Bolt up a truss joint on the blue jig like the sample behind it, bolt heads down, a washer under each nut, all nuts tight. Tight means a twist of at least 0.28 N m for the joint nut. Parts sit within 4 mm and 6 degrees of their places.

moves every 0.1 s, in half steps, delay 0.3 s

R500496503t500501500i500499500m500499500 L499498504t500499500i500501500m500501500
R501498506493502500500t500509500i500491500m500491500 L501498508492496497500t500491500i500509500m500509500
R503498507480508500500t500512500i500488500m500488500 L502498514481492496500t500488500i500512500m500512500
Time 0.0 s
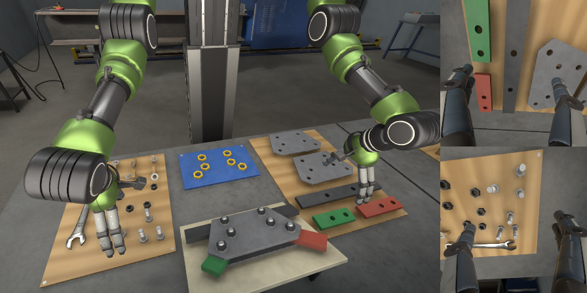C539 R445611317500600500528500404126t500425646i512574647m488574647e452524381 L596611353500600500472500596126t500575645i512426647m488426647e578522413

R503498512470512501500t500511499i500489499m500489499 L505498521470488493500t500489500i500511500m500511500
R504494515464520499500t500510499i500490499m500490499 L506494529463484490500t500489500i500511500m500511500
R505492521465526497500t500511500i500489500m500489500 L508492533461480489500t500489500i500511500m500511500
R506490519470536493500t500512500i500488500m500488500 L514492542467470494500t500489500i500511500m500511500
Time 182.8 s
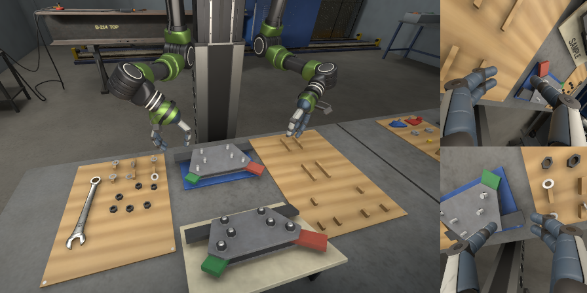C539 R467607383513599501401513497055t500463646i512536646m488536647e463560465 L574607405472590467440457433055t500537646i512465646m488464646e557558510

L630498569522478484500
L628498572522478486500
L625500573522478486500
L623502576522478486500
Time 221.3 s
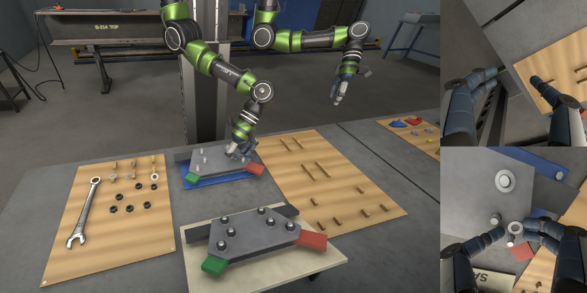C539 R524625389500600500577500564023t500479629i512520631m488520630e470540446 L624593448500600501469501405055t500537646i512465646m488464646e549545496

Rt500504501i500495500m500495500
Rt500505501i500495500m500495500
Rt500505500i500500499m500499499
R496504502t500501500i500498499m500498499
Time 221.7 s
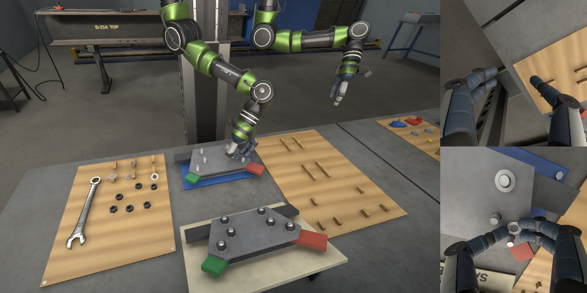C539 R524625389500600500577500564013t500485629i512514631m488516631e470540446 L624592448500600501469501405055t500537646i512465646m488464646e549545496

R496504502t500504497i500496497m500495497
R498496503t500506495i500493496m500492496
R498488503t500508495i500491496m500491496
R497480500i500492496
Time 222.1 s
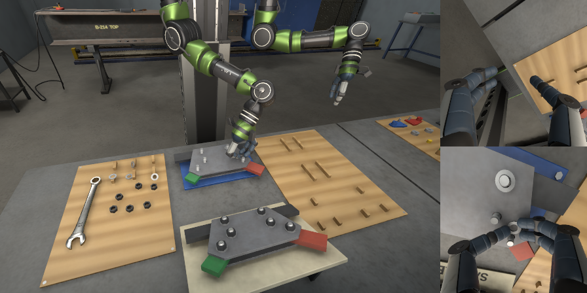C539 R524624389500600500577500564011t500487630i512514632m488515632e470540446 L624592448500600501469501405055t500537646i512465646m488464646e549545496

R498474499
R498464496
R501456488500498500500
R510458473500496500500
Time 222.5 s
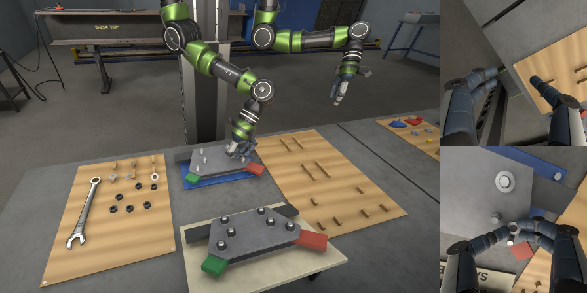C539 R524623389500600500577500564011t500486630i512513631m488515631e469540447 L624593448500600501469501405055t500537646i512465646m488464646e549545496

R518466458500494500500
R517478463500494500500
hold
hold
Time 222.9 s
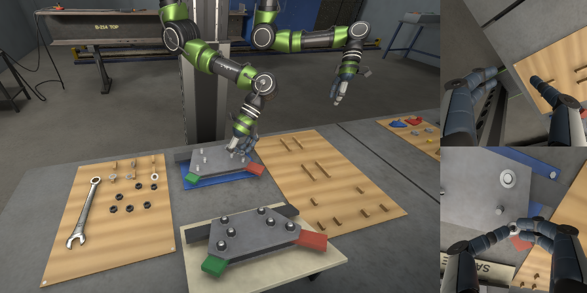C539 R525617386500600500576500565010t500486630i512512631m488515632e470540446 L624592448500600501469501405055t500537646i512465646m488464646e549545496

hold
hold
R494506505
R492512511
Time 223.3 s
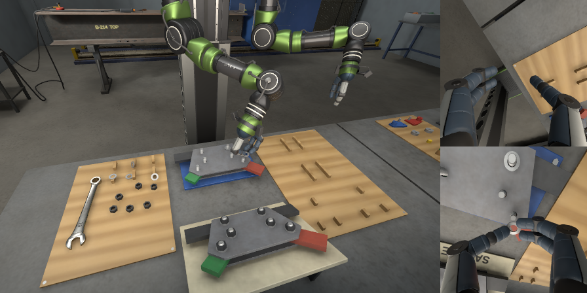C539 R527615382500600500575500567010t500486630i512512631m488515632e472539444 L624593448500600501469501405055t500537646i512465646m488464646e549545496

R489518515
R491520513
R493518510
R495514506
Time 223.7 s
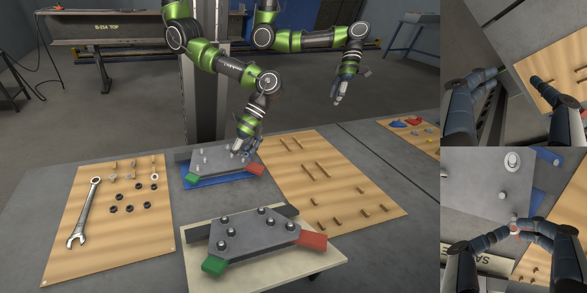C539 R526616383500600500575500567010t500486630i512512631m488515632e471539444 L624592448500600501469501405055t500537646i512465646m488464646e549545496

R498512503
R500510500
R501508498
R501506498
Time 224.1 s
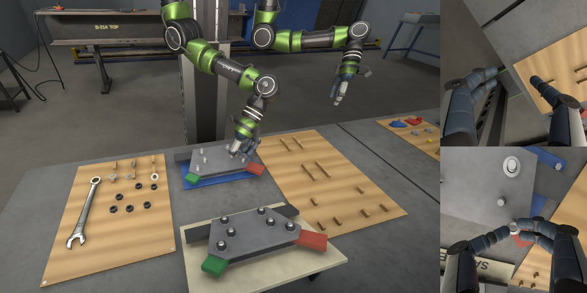C539 R525619384500600500575500567010t500486630i512512631m488515632e471539445 L624592448500600501469501405055t500537646i512465646m488464646e549545496

R501506498
R501506498
R500508500i500494497m500492495
R499510502
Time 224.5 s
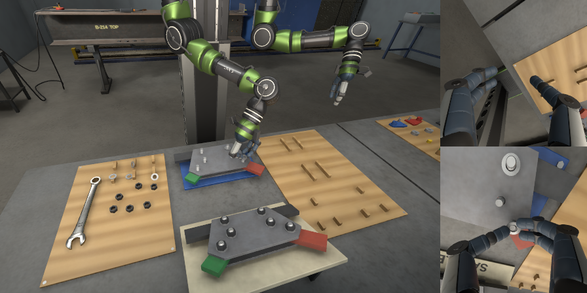C539 R526620384500600500575500567010t500486630i512512631m488515632e472539444 L624593448500600501469501405055t500537646i512465646m488464646e549545496

R498514503
R498514503
R498512503
R498512503
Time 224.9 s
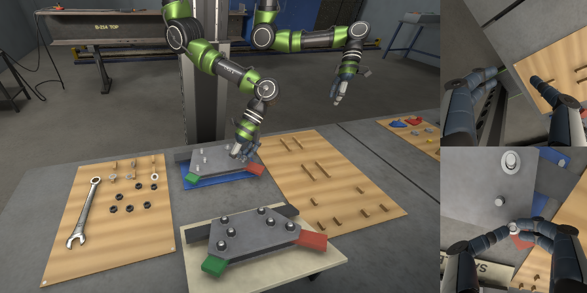C539 R526622384500600500575500567010t500485630i512512630m488514631e473538443 L624592448500600501469501405055t500537646i512465646m488464646e549545496

R498508503
hold
hold
hold
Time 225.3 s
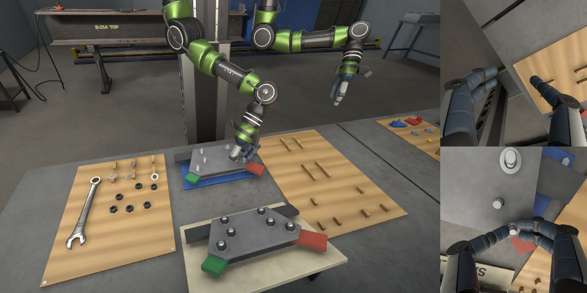C539 R526624384500600500575500567010t500485630i512512630m488514631e473538443 L624592448500600501469501405055t500537646i512465646m488464646e549545496

Rt500505497i500497499m500496498
Rt500499500i500499500m500499500
Rt500498500i500502500m500502500
Rt500497500i500503500m500503500
Rt500496500i500505500m500505500
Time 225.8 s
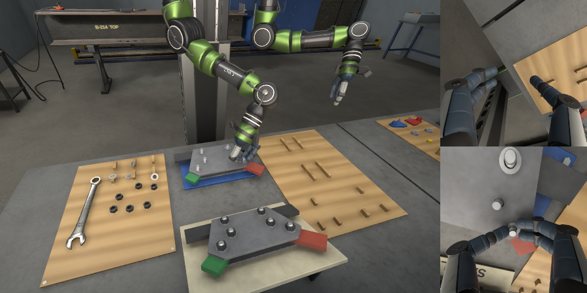C539 R526624384500600500575500567010t500485630i512512630m488514631e473538443 L624592448500600501469501405055t500537646i512465646m488464646e549545496

Rt500492500i500509500m500508500
Rt500493500i500509500m500507500
Ri500507500
hold
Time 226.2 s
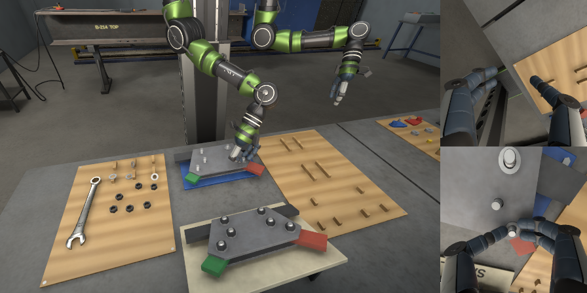C539 R526624384500600500575500567018t500481630i512515630m488518631e473538443 L624593448500600501469501405055t500537646i512465646m488464646e549545496

hold
R493480500500502500500
R484444498500506500500
R462428495500516500500
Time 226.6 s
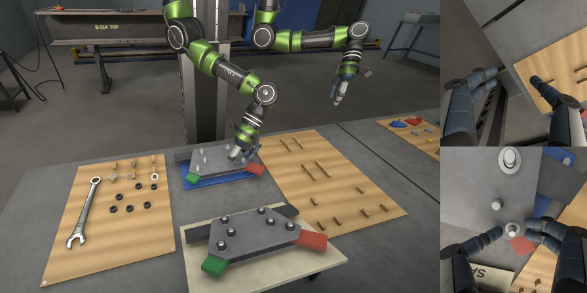C539 R526624384500600500575500567031t500475630i512523630m488524631e473538443 L624592448500600501469501405055t500537646i512465646m488464646e549545496

R431440493500528500500
R404464490500540500500
R388482488500548500500
R380492485500550500500
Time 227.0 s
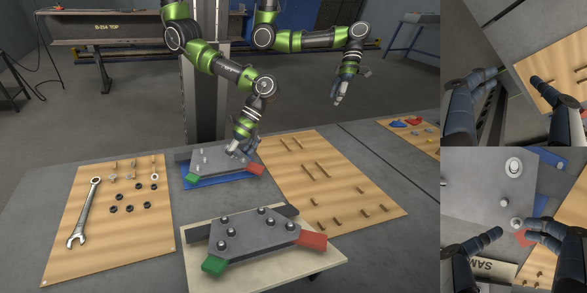C539 R522616383501600500579500561031t500475630i512524630m488524631e468540446 L624593448500600501469501405055t500537646i512465646m488464646e549545496

R380496482500552500500
R380500482500552503500
R381500481500552503500
R382500482500552503500
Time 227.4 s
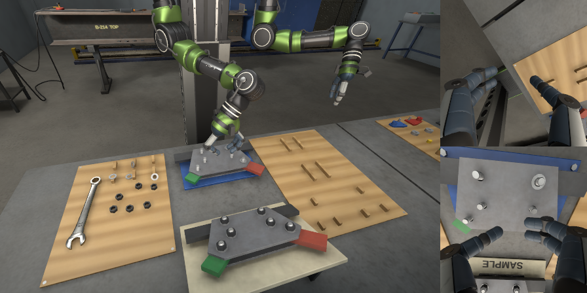C539 R506614381501600500591499542031t500475630i512524630m488524631e461542448 L624592448500600501469501405055t500537646i512465646m488464646e549545496

R381498484500550500500
R381498484500550500500
R381498484499550502500
R383500485500552503500
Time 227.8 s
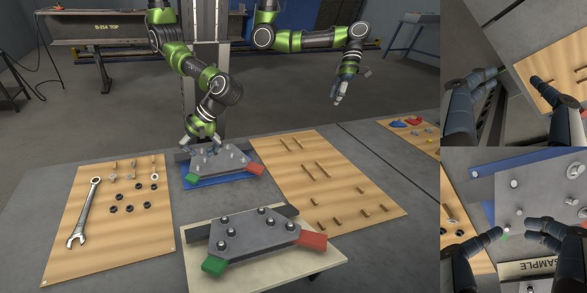C539 R487614378500600500599500514031t500475630i512524630m488524631e455543449 L624592448500600501469501405055t500537646i512465646m488464646e549545496

R384500483499552502500
R384502483499552502500
R385502482499552502500
R384502483502550501500
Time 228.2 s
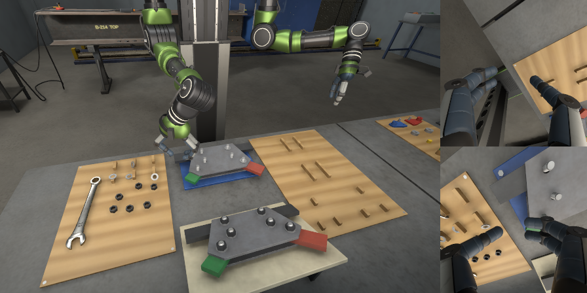C539 R469614375500600500599500486031t500475630i512524630m488524631e451544450 L624592448500600501469501405055t500537646i512465646m488464646e549545496

R382502482502550501500
R382502482500550503500
R381500484499552502500
R381498484499552502500
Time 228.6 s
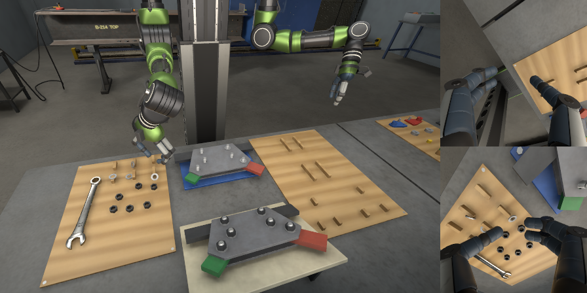C539 R451614372500600500591500459031t500475630i512524630m488524631e448544448 L624592448500600501469501405055t500537646i512465646m488464646e549545496

R381498484499552502500
R392512486502546501500
R409534486502540501500
R434542492500528500500
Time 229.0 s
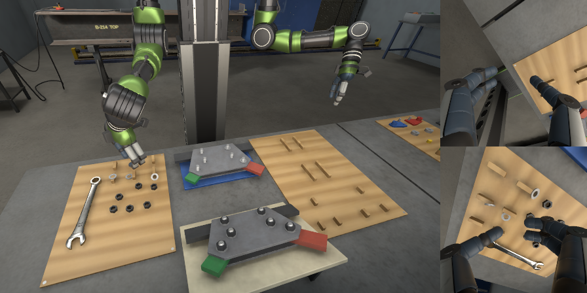C539 R432614369500600500576500435031t500475630i512524630m488524631e444543443 L624592448500600501469501405055t500537646i512465646m488464646e549545496

R461530496499516502500
hold
hold
R499500502
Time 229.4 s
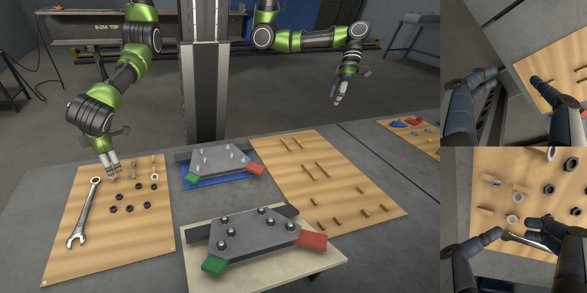C539 R418619366500600501561500421031t500475630i512524630m488524631e440541435 L624592448500600501469501405055t500537646i512465646m488464646e549545496

hold
hold
R502518501
R502534501
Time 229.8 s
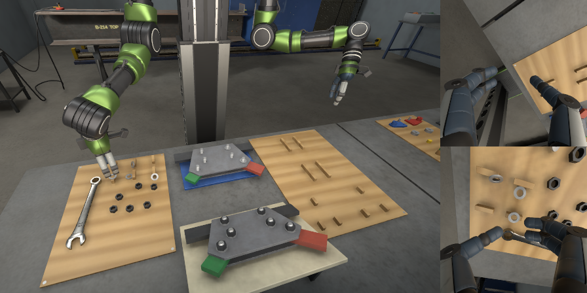C539 R417620366500600500560500420031t500475630i512524630m488524631e439540434 L624592448500600501469501405055t500537646i512465646m488464646e549545496

R503544502
R502544504
R500538503
R500530503
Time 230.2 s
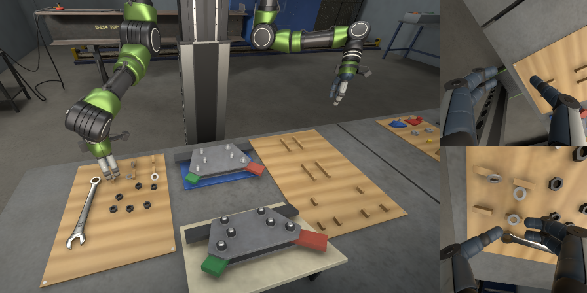C539 R417623366500600500560500420031t500475630i512524630m488524631e439540433 L624592448500600501469501405055t500537646i512465646m488464646e549545496

R500518503
hold
hold
hold
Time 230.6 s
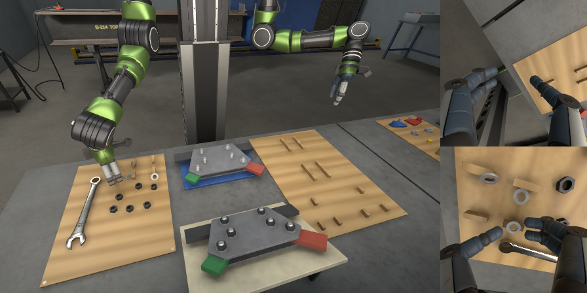C539 R418630366500600500560500420031t500475630i512524630m488524631e439539430 L624592448500600501469501405055t500537646i512465646m488464646e549545496

R499500502
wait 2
Rt500505500i500496500m500495500
Ri500495500
Rt500505500i500495500m500495500
Rt500505500i500495500m500499499
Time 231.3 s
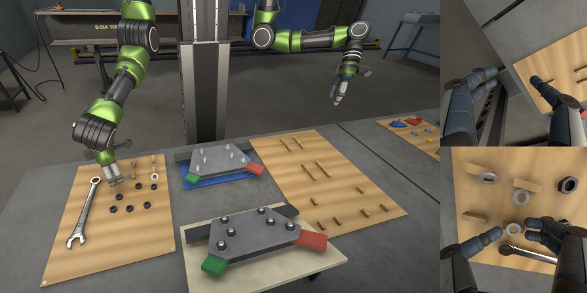C539 R418630366500600500560500420031t500475630i512524630m488524631e439539430 L624592448500600501469501405055t500537646i512465646m488464646e549545496

Rt500505500i500495500
Rt500500499i500495500
R502500501i500495500
R502494501i500495500
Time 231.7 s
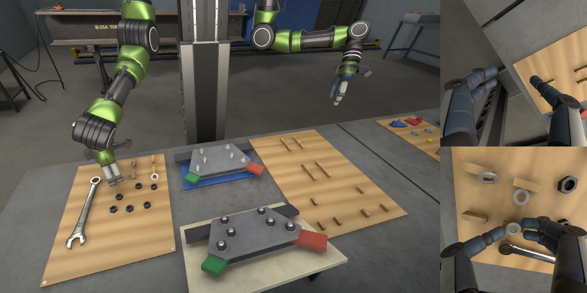C539 R417630366499600500560500420023t500480630i512518630m488522632e439539430 L624592448500600501469501405055t500537646i512465646m488464646e549545496

R500486503i500495500
R500480503i500495500
R500472503498500499500i500495500
R503448502494502501500i500495500
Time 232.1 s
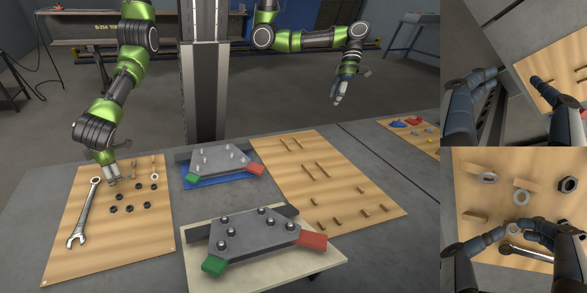C539 R418630366500600500560500420020t500479629i512512631m488521631e439539431 L624592448500600501469501405055t500537646i512465646m488464646e549545496

R513424507490504500500t500502499i500499499m500498499
R543424516483512500500t500505498i500498498m500496499
R580438526478520499500t500504501i500498500m500495500
R612464533474528496500t500503501
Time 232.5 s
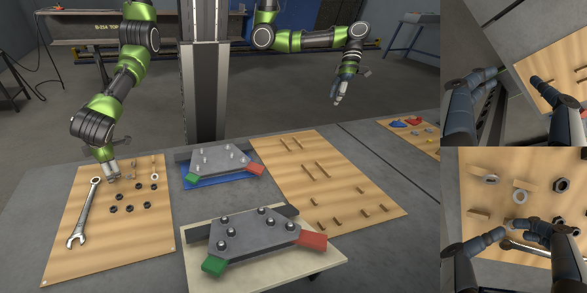C539 R418626366500600499560499420017t500480629i512506631m488521631e439540433 L624592448500600501469501405055t500537646i512465646m488464646e549545496

R626482537473532493500t500503501m500496501
R634494537475534487500t500504500m500496500
R635500535479534485500t500505500m500495500
R635502535484534481500t500504500m500495500
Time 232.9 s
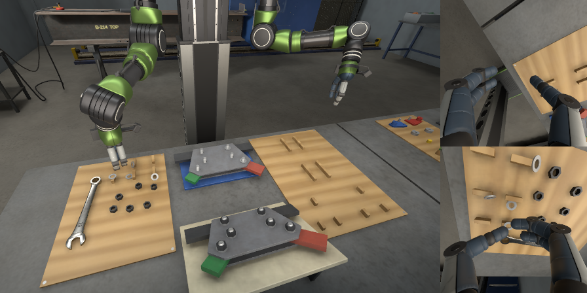C539 R430615369499599486551489414009t500484629i512504630m488516630e443544449 L624592448500600501469501405055t500537646i512465646m488464646e549545496

R633502534490534480500t500504500m500495500
R634500532497534480500t500504500m500495500
R634498530502534480500t500504500m500495500
R637498532508532481500t500501500i500499500m500499500
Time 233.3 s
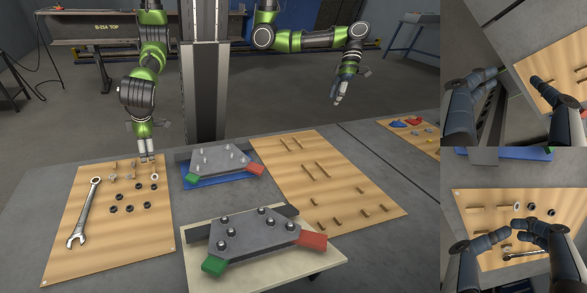C539 R452615374502597475533476409001t500489629i512504630m488511631e444545458 L624592448500600501469501405055t500537646i512465646m488464646e549545496

R639500533514532483500t500503497i500497498m500497498
R639500536519534487500t500506496i500495497m500496497
R638500535525534493500t500507496i500494497m500495497
R638500535527534497500
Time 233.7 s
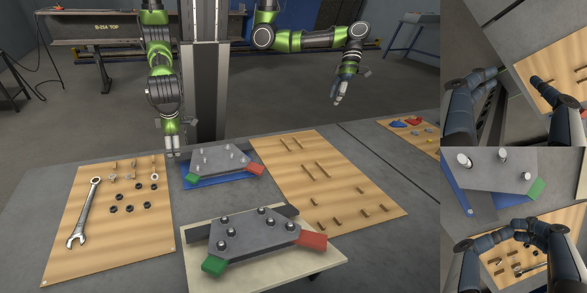C539 R470615378506596474516473405000t500493629i512504631m488506631e445545458 L624592448500600501469501405055t500537646i512465646m488464646e549545496

R638498535529534501500
R636498534531536505500
R628496531529534508500
R592496522521524508500
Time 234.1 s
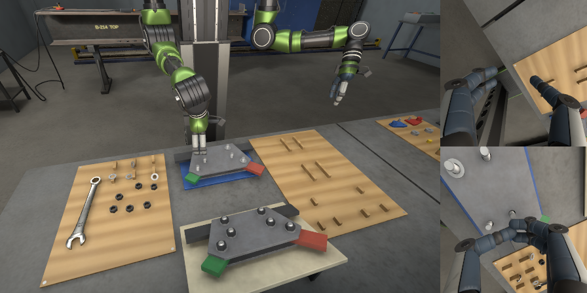C539 R492615384506598484497484401000t500496627i512502629m488504629e450544452 L624592448500600501469501405055t500537646i512465646m488464646e549545496

R554496514512514504500
hold
R505498504
hold
